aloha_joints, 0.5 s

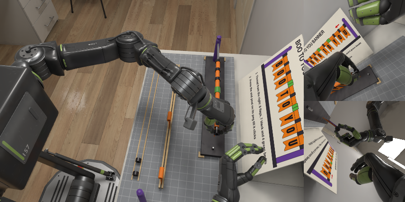R joints 71 9 -45 35 -31 54 5, 734 7 238, 83 55 12, -56 79 27, 6, tips 15 36 124, 21 58 125, 4 58 125, -13 58 122, -28 60 109. L joints 86 26 -74 76 55 -78 49, 646 125 134, 0 0 -100, -100 -1 0, 5, tips 15 -33 124, 16 -61 125, 7 -45 63, -10 -42 56, -21 -41 51. Torso joints 381. Base. Camera 561 -283 844, -16 57 -81, 98 17 -7
[1.508, 0.452, -1.289, 1.323, 0.965, -1.366, 0.848, 0.05, 0.015, -0.033, 0.124, 0.016, -0.061, 0.125, 0.007, -0.045, 0.063, -0.010, -0.042, 0.056, -0.021, -0.041, 0.051, 1.238, 0.152, -0.777, 0.610, -0.549, 0.946, 0.084, 0.07, 0.015, 0.036, 0.124, 0.021, 0.058, 0.125, 0.004, 0.058, 0.125, -0.013, 0.058, 0.122, -0.028, 0.060, 0.109, 0.381, 0.000, 0.000, 0.000]

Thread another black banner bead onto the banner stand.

[1.516, 0.501, -1.296, 1.341, 0.990, -1.352, 0.825, 0.00, 0.016, -0.042, 0.121, 0.017, -0.051, 0.122, 0.007, -0.045, 0.063, -0.010, -0.042, 0.056, -0.021, -0.041, 0.051, 1.241, 0.154, -0.779, 0.614, -0.549, 0.942, 0.091, 0.07, 0.015, 0.036, 0.125, 0.021, 0.057, 0.126, 0.004, 0.058, 0.125, -0.013, 0.058, 0.122, -0.027, 0.060, 0.109, 0.379, 0.000, 0.000, 0.000]
